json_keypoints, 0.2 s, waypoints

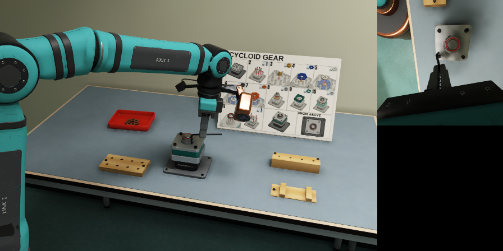R 510 -443 149, -10 10 -99, 99 12 -9, 4. Camera -499 -557 749, 86 14 -49, 15 -99 -1
{"arm": {"points": [522.6, -454.8, 268.2, 498.4, -444.0, 150.5, 522.2, -441.0, 148.3]}}

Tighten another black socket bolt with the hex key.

{"arm": {"points": [529.0, -431.2, 268.7, 505.5, -422.3, 150.9, 525.4, -417.8, 149.0]}}
